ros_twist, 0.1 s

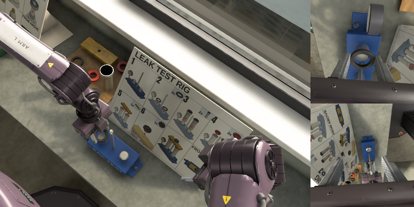R 421 -300 334, 1 34 -94, -100 3 0, 75. L 395 1 84, 0 -18 -98, 100 0 0, 46. Base. Camera 196 -275 970, 40 21 -89, 61 -79 10

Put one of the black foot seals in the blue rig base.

right_twist: {linear: {x: 0.000, y: 0.000, z: 0.000}, angular: {x: 0.00, y: 0.00, z: 0.00}}
right_gripper: {position: 0.075}
left_twist: {linear: {x: 0.000, y: -0.003, z: -0.019}, angular: {x: 0.00, y: 0.00, z: 0.00}}
left_gripper: {position: 0.037}
cmd_vel: {linear: {x: 0.000, y: 0.000}, angular: {z: 0.00}}
